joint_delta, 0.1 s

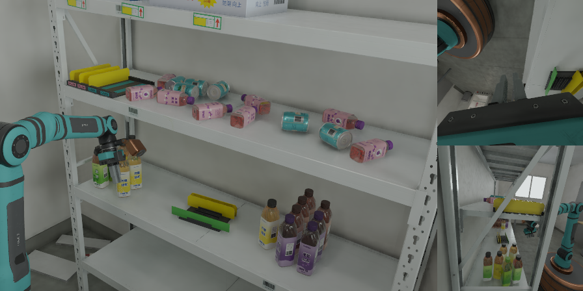R joints -6 3 106 -21 89 99, 614 -27 201, -25 -39 -89, 97 -5 -25, 13. Base. Camera -661 -961 1043, 85 33 -40, 38 -92 5

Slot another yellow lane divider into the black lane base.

R544550481476450486500 B500500500
